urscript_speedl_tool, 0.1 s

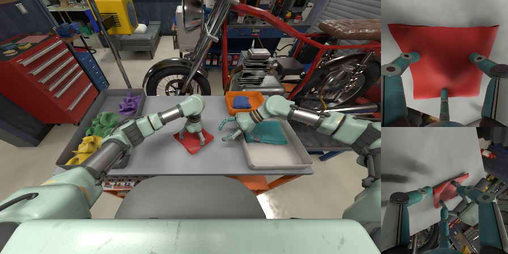R 172 528 361, -68 73 -7, -72 -69 -8, 56, tips 0 -36 146, 31 18 147, -31 18 147. L 16 593 394, 0 100 0, 35 0 94, 108, tips 0 62 146, 55 -30 147, -54 -31 147. Base. Head 0 52. Camera 1489, 0 79 61, 100 0 0

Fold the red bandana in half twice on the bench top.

speedl(in_tool([0.054, -0.016, 0.000, -0.02, -0.05, 0.05]), a=5) # right
rq_move(155) # right
set_thumb([0.000, 0.000, 0.000]) # right
set_index([0.000, 0.000, 0.000]) # right
set_middle([0.000, 0.000, 0.000]) # right
speedl(in_tool([0.008, -0.007, -0.004, 0.00, 0.00, -0.67]), a=5) # left
rq_move(63) # left
set_thumb([0.000, 0.000, 0.000]) # left
set_index([0.000, 0.000, 0.000]) # left
set_middle([0.000, 0.000, 0.000]) # left
set_base([0.000, 0.000, 0.00])
set_head([0.00, 0.00])
